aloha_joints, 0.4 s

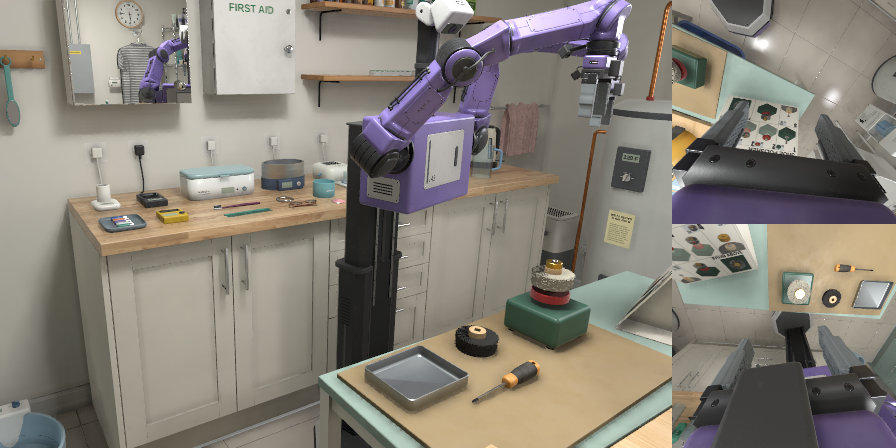R joints 146 -10 48 45 28 -131 89, 489 30 563, 0 0 -100, 0 -100 0, 94. L joints 169 -11 -41 95 46 -101 -10, 403 428 506, 0 0 -100, 0 100 0, 94. Torso joints 806. Base. Camera 872 -1324 657, -62 73 -29, 75 66 2
[2.958, -0.185, -0.712, 1.658, 0.808, -1.767, -0.173, 1.00, 2.548, -0.178, 0.844, 0.778, 0.496, -2.287, 1.557, 1.00, 0.806, 0.000, 0.000, 0.000]

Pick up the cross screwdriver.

[2.960, -0.183, -0.714, 1.660, 0.806, -1.765, -0.177, 1.00, 2.549, -0.180, 0.845, 0.778, 0.498, -2.289, 1.559, 1.00, 0.806, 0.011, -0.001, -0.152]
